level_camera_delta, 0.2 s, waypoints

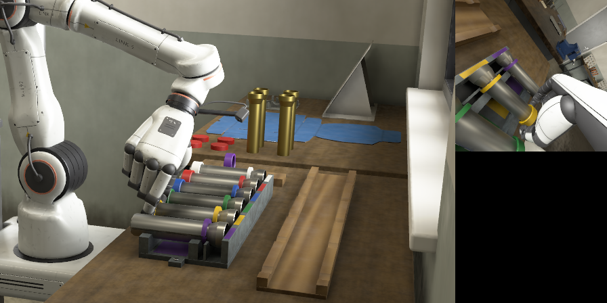R -123 447 1400, -25 96 16, -24 10 -97, 30, tips 21 31 177, 22 101 178, 9 64 89, -14 61 80, -31 59 72. Camera 495, 1 23 97, 100 -5 0

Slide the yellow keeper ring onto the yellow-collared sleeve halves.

R502501499500500500485t501513498i501488498m500500500r500500500l500500500
